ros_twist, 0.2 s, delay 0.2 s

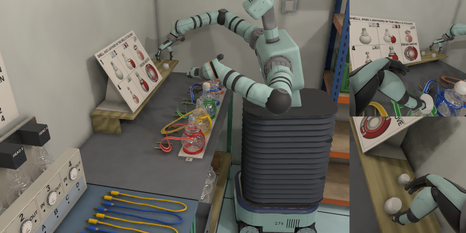R 643 -267 956, -1 -1 -100, 95 32 -1, 56, tips 12 5 104, 20 73 105, 5 73 105. L 429 194 1025, -17 -75 -64, -95 29 -8, 70, tips 13 2 105, 20 -81 105, 5 -81 105. Base. Camera 397 1649 1596, 9 -88 -47, -100 -8 -5

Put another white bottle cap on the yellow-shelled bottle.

right_twist: {linear: {x: 0.002, y: 0.001, z: -0.054}, angular: {x: 0.00, y: 0.00, z: 0.00}}
right_gripper: {position: 0.056}
right_thumb: {thumb_x: 0.000, thumb_y: 0.000, thumb_z: 0.000}
right_index: {index_x: 0.000, index_y: 0.000, index_z: 0.000}
right_middle: {middle_x: 0.000, middle_y: 0.000, middle_z: 0.000}
left_twist: {linear: {x: 0.000, y: 0.000, z: 0.000}, angular: {x: 0.00, y: 0.00, z: 0.00}}
left_gripper: {position: 0.070}
left_thumb: {thumb_x: 0.000, thumb_y: 0.000, thumb_z: 0.000}
left_index: {index_x: 0.000, index_y: 0.000, index_z: 0.000}
left_middle: {middle_x: 0.000, middle_y: 0.000, middle_z: 0.000}
cmd_vel: {linear: {x: 0.000, y: 0.000}, angular: {z: 0.00}}
